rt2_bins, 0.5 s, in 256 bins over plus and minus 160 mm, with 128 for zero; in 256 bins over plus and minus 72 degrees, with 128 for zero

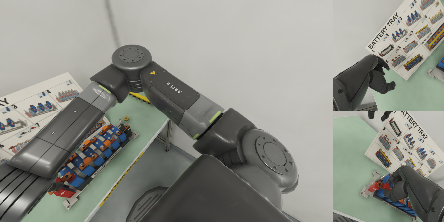R 346 137 121, 0 0 -100, 96 27 0, 5, tips 15 31 124, 16 58 125, 7 45 62, -10 43 56, -22 42 51. L 436 321 213, -1 0 -100, -100 4 1, 24, tips 15 -19 124, 15 -74 125, 6 -43 74, -10 -40 66, -21 -39 59. Base. Head -42 45. Camera 84 -51 532, 48 -47 -74, -67 -74 5

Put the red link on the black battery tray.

0 129 127 126 130 127 129 255 128 128 128 128 128 128 128 128 128 128 128 128 128 128 128 128 128 128 128 128 128 190 128 128 128 128 128 128 128 128 128 128 128 128 128 128 128 128 128 128 128 128
